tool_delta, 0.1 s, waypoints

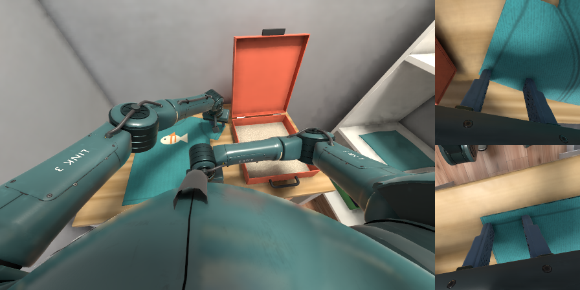R -39 519 193, 0 100 0, -99 0 -13, 40. L 2 517 524, 8 93 37, -98 0 22, 46. Base. Camera 534, 0 80 60, 100 0 0

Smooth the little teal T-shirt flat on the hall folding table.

R499504502500500500490 L502504502500500500490 B500500500
